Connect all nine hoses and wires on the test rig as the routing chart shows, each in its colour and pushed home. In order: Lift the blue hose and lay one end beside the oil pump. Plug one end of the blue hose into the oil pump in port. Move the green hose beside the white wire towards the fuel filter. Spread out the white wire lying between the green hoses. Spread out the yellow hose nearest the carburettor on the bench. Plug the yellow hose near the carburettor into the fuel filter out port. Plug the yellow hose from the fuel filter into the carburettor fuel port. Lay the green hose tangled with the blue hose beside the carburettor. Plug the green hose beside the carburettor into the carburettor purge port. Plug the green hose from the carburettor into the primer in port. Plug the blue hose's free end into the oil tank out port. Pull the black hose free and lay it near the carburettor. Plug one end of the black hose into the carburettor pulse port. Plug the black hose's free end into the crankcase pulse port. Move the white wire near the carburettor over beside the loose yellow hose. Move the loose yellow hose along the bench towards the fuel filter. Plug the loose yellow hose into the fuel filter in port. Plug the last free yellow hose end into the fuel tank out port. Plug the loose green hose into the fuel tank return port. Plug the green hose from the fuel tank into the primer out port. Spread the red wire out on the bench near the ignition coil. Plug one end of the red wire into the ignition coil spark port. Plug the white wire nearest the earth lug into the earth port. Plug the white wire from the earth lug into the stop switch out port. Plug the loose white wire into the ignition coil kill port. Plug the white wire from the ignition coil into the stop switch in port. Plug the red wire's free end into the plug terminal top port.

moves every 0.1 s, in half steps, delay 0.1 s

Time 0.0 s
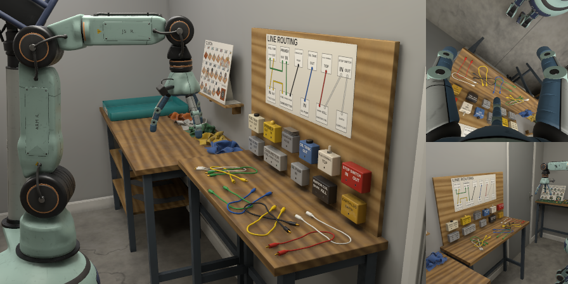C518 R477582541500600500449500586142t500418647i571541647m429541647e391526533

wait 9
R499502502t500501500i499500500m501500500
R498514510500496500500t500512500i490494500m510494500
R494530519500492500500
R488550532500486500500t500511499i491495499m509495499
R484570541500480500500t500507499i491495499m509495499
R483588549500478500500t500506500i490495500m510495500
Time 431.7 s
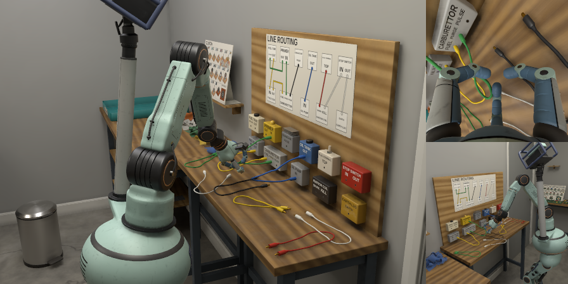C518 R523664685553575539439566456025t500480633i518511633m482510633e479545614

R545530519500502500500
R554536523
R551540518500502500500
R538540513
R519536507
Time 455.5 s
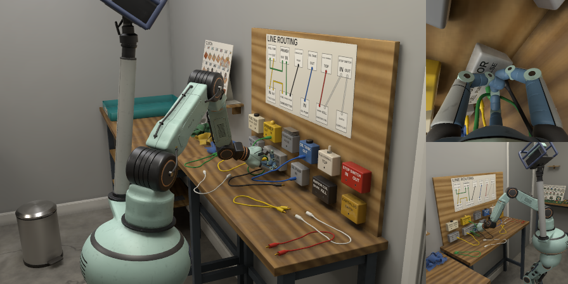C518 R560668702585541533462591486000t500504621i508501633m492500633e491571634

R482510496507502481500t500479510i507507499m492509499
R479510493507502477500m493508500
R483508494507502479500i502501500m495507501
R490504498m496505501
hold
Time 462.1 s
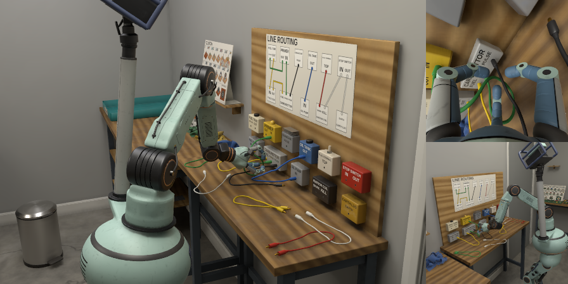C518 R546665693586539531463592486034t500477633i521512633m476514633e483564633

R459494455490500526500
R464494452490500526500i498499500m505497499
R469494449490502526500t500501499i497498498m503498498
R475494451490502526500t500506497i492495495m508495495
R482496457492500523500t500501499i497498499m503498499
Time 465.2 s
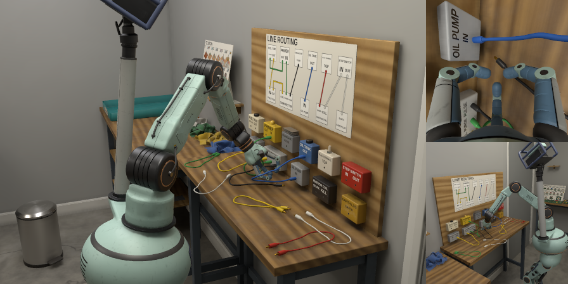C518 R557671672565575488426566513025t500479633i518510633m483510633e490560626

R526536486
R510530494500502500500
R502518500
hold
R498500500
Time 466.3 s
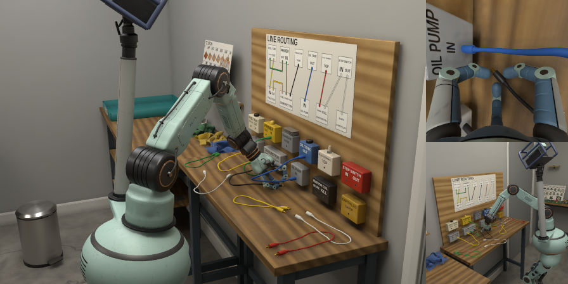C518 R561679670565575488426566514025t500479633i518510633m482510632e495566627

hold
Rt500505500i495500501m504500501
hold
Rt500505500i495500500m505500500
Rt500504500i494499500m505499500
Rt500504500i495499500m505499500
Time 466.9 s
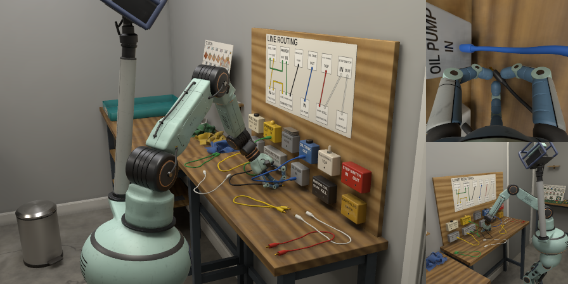C518 R561679670564575488426566514016t500484633i515507633m485507633e495566627

Rt500502500i498500500m503500500
Rt500501499i497500498m503500498
Rt500503497i493497495m507498495
Rt500506495i489495492m511496492
Ri488495491m511496492
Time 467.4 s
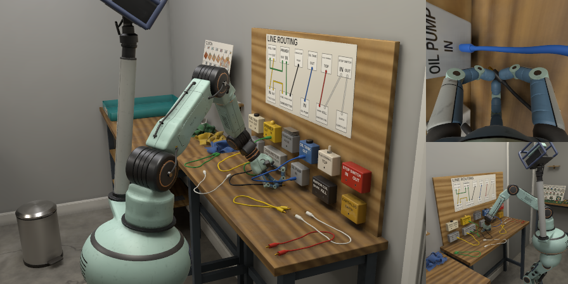C518 R561679670564575488426566514010t500488632i512505633m487505632e495566628

hold
Rt500502499m512496492
R502502500500500498500t500501501
R500502500500500492500
R500500500497500485500i488497491m512497492
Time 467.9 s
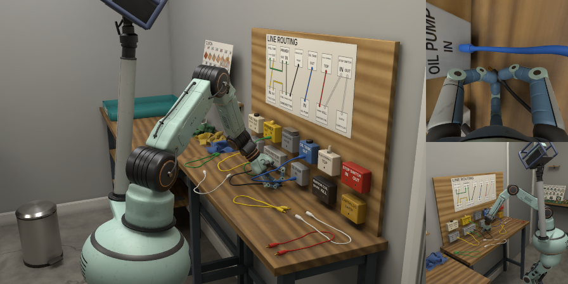C518 R561679670565575488426566514007t500492628i512504632m487504632e495566628

R500498500496500481500
R500496500495500478500
R498496501495500476500i487497490m513498491
R498494501497500477500
R500490502497500485500
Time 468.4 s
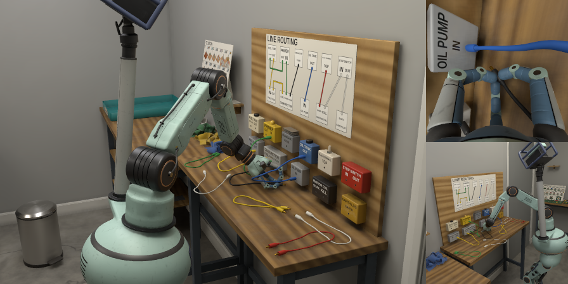C518 R561678670577563485439578512007t500491629i512505632m487504632e493569632

R500488500t500500501
R500480500500500502500
R500476500503500507500
R502476500502500509500
R502478500502500509500i486497490m514499491
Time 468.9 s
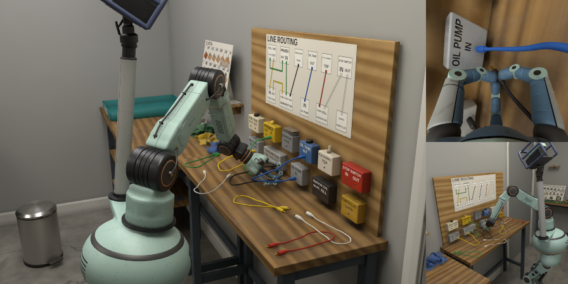C518 R561674670579559485442581511007t500491629i512505632m487504632e492567631

R500484500501500506500
R500492498
hold
Rt500499501
Rm514499490
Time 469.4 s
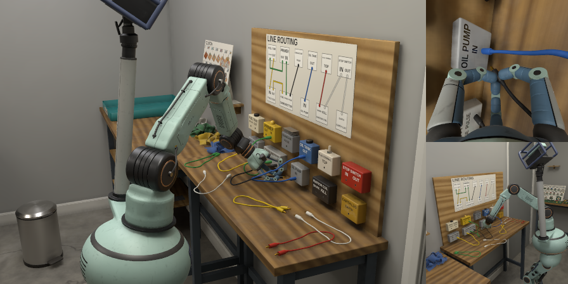C518 R561671670577563485438578512007t500491629i512505632m487504632e491564628

hold
R500498502t500500501i486497489
R497492503500494500500
R495482505500488498500t500500501
R492472506501480496500
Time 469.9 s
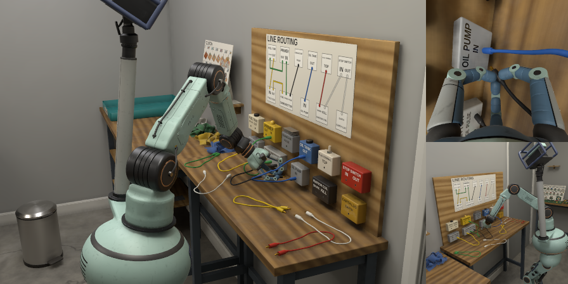C518 R561670670577563487438578511008t500490630i512505632m488504631e491563628

R488464507499474496500
R487450513499466496500
R488436518499462494500m515500490
R487426520502462490500t500500501
R489424522502464490500
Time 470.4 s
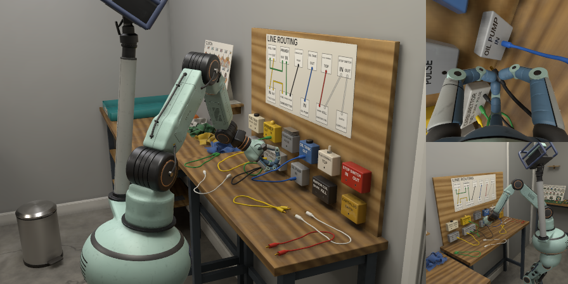C518 R558658674580559508441581494008t500490630i512505632m488504631e487553619

R495436521501474494500m514499491
R502456517501488496500
R513478513500496498500
R518492510m514499490
R513498505
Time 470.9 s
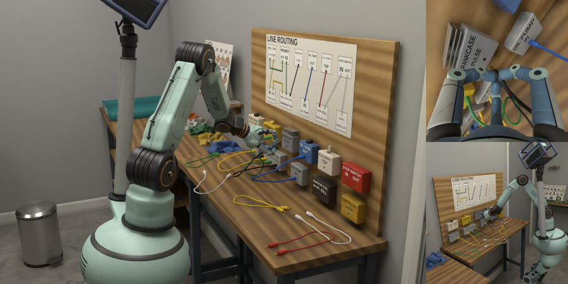C518 R558643680580554524448584484008t500490631i512505632m488505631e484545611

R506500501
hold
hold
hold
Rm514499491
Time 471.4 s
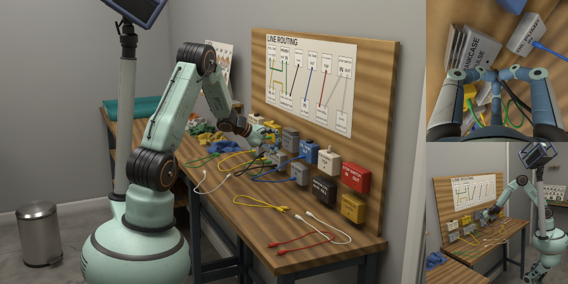C518 R559643680580554524448584484008t500490631i512505632m488505631e484546611

hold
hold
R504498499
R510496500500500502500
R514496503499500504500
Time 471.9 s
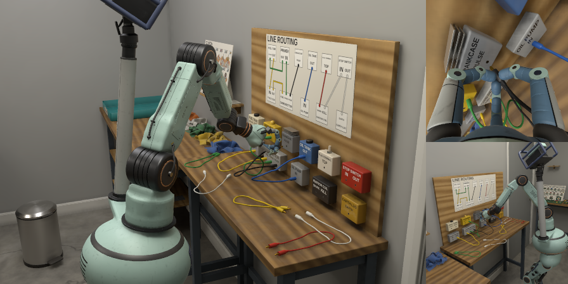C518 R560643680580554524448584484008t500490631i512505632m488505631e484546611

R515496506499500504500
R511498505499500504500
R506500501
R503500503i485497489
R503502503
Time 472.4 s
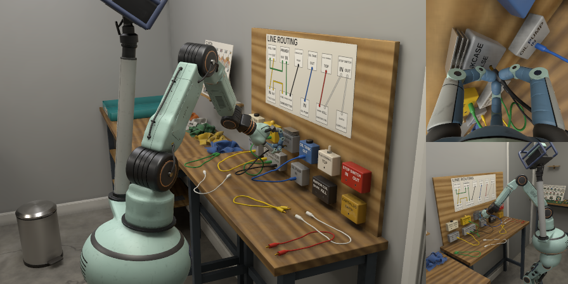C518 R563643681579557523445582484008t500490631i512505632m488505631e486546611

R503504503
R503502503
R502500500502498499500
R502496499503498495500
R503494497502500492500
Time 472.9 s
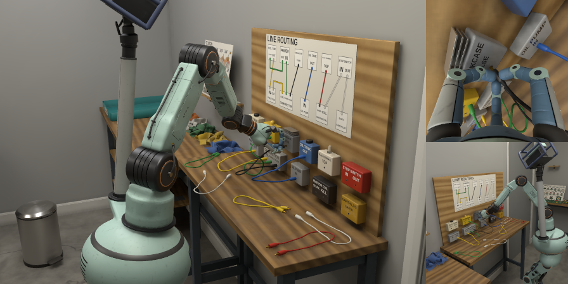C518 R564643682579557524446582484008t500490631i512505632m488505631e486546611

R505492497501500494500t500504496i488495492m510495493
R506494499501498496500
hold
Rt500501500
Rm511495492
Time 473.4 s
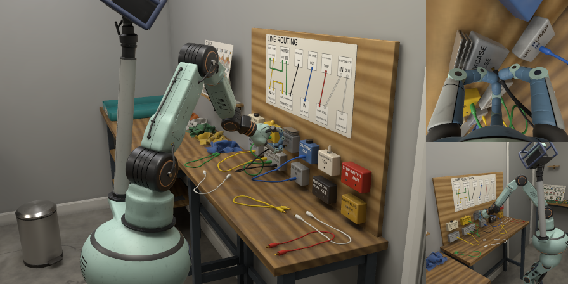C518 R564642681581553526450585484007t500492628i513505632m488506632e486546611

hold
hold
R502498499501500496500i487497491
R502498499502500492500t500505497i482493485m517492486
R504500501504500491500t500510493i476490477m523489478
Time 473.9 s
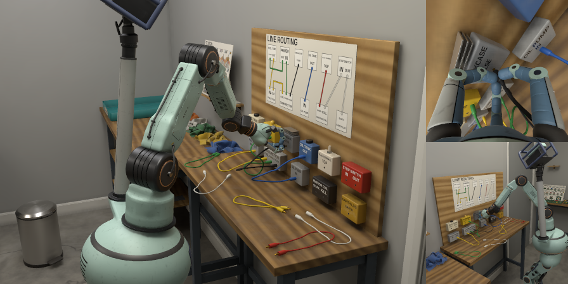C518 R565642681581552526450585484007t500492629i513504632m488506632e486546611

R504500501505498489500i475490477
R504498501503498488500m523488477
R506500501502498490500i475490476
R505500503504498493500i474491476m523487477
R507498504504500493500t500508495
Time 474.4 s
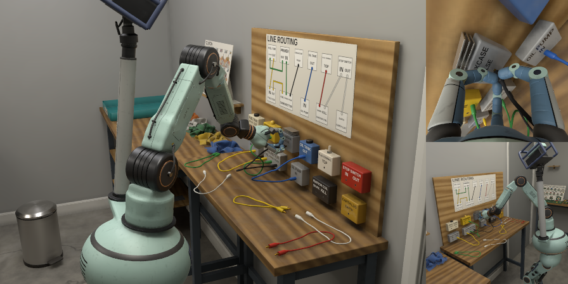C518 R565642681585544528458590486006t500494628i513503632m489507631e487548613

R507498504
R507498506500500498500
R509500504
R512502503
R514500503i473493475m523486476
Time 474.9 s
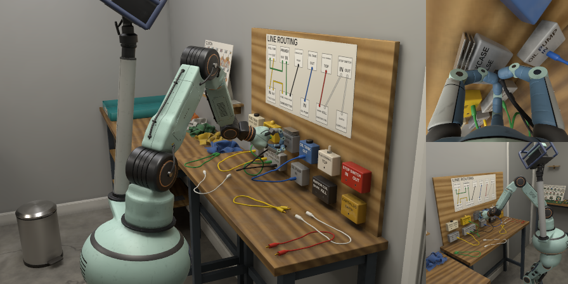C518 R566642682587541529461591487006t500494628i513503632m489508632e488549614

R514496501
R514494503t500506497i472493475m523485476
R513492505
R513494505i472494475
R513496505
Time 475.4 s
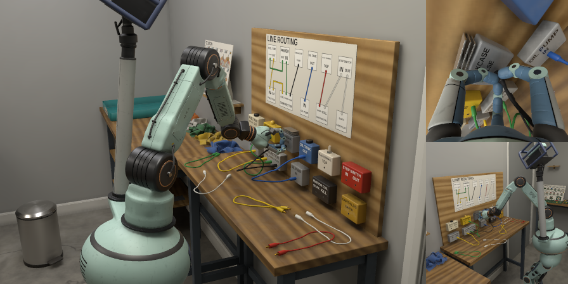C518 R566642682586541529461591487006t500494628i513503632m489509631e488549614

Rt500508493i475490478m522485479
R515498506
hold
hold
Rt500508496i477494482m521484479
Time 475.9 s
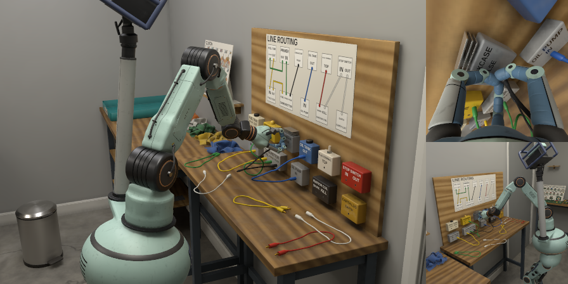C518 R567641683586541529461591487001t500497625i510499628m492509630e488549614

Ri477494483
hold
Rt500506497i483494487m516487485
R510500494t500502499i493498496m506495496
R508500494500500498500t500499500i500500499m499500500
R498502491502500490500t500497500i502502500m497502500
R488506489507498481500t500495499i504502499m496502499
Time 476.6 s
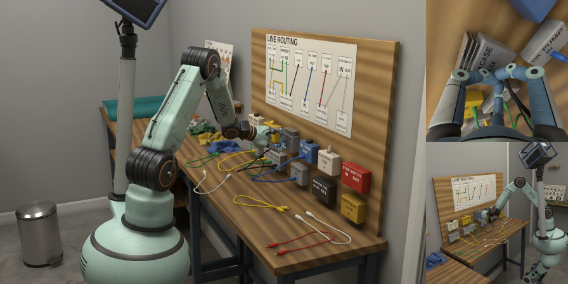C518 R567641683587540529462592487002t500496626i511499630m491509632e488549614

R478506489507496477500t500490503i504505501m495502499
R477504493507496479500t500489506i504505502m494501500
R484502496t500491506i502507503
R494502499501498496500t500495504i501506502m498499501
Rt500497502
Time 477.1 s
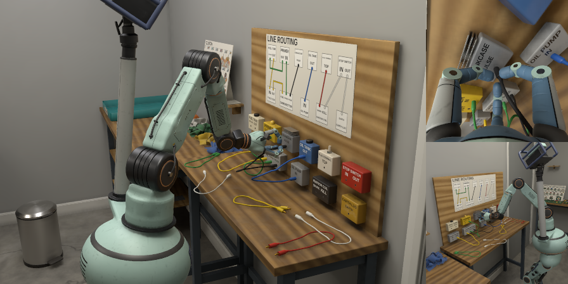C518 R563642681591525533476597492018t500486629i516504631m484511632e488552618

hold
Rt500505501i496499501m504497501
Rm504497500
Rt500505500i496498500m504497500
Rt500505500i495497500m505497500
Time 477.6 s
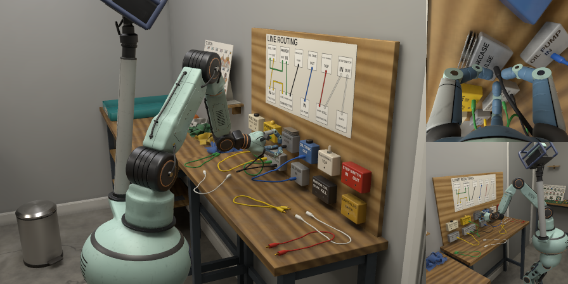C518 R563642681591524534477597492016t500486633i514508633m485509633e488552618

Rt500504500i495497500
Rt500504500m505498500
Rt500505500i495497500m505497500
Rt500505500i495497500m505497500
Rt500505500i499500499m506497499
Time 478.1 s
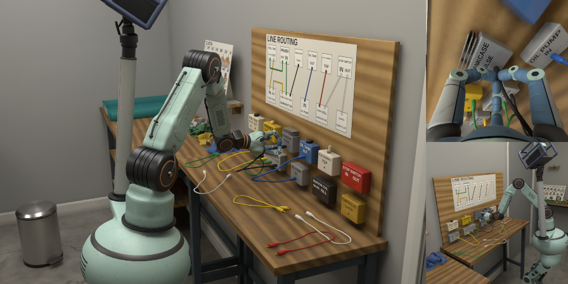C518 R563642681591524534477597492005t500491633i509505633m490506633e488552618

R505498503t500506499m506497498
R507496504t500502499i497499498m503499498
R510496502t500504497i491495495m507495495
R512498501
R514500503
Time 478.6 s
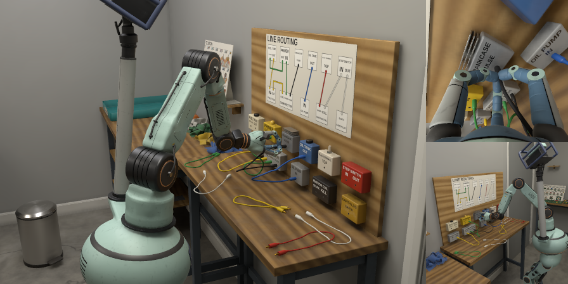C518 R562641681591524534477597491001t500496633i510506634m492506634e488552618

R513500505
R513500505
R515502508
R515504506t500503498
R514504501t500503498i492496496m507496496
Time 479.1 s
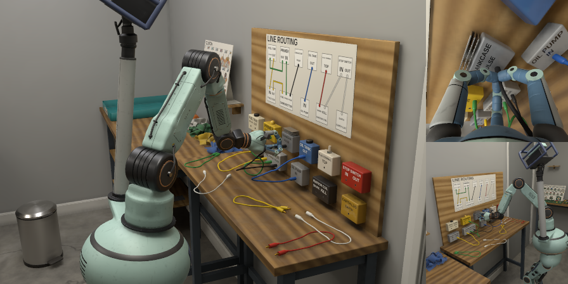C518 R563641681591524534477597491000t500496632i507504632m493505633e488552618

R513502499t500504497i492495495m508495495
R515498499t500505497i491495495
R514496501i490495494m509495494
R513494505t500506497i490494494m510494494
Rt500506496i489493493m510494493
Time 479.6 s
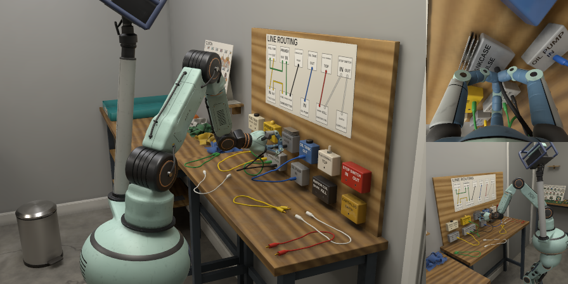C518 R564641681591524534477597491000t500497632i507505632m493505632e489552618

R511500505m511493493
Rt500506495i488492492m512492492
Rt500507495i488492491m512492491
Rt500508494i487492490
Ri486491490m513492490
Rt500509494m514491490
R504500501t500509493i485491489m515491489
R496500499i484490488m515491488
